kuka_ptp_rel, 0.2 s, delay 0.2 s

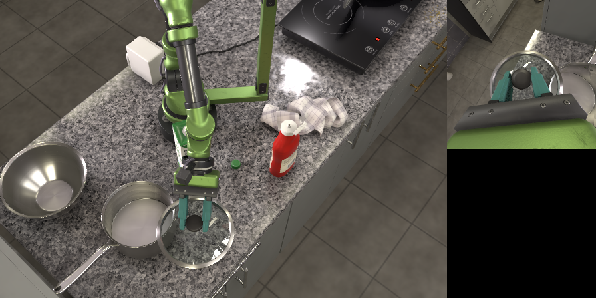R joints -4 -3 5 139 -93 15 -81, 399 12 172, 71 -13 -70, -18 -98 0, 40. Camera 844 54 1187, -53 3 -85, 7 100 -1

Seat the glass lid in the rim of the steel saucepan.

PTP_REL {A1 -9.32, A2 -0.95, A3 -13.90, A4 0.60, A5 -15.38, A6 -4.17, A7 12.06}
GRIP(29.9)
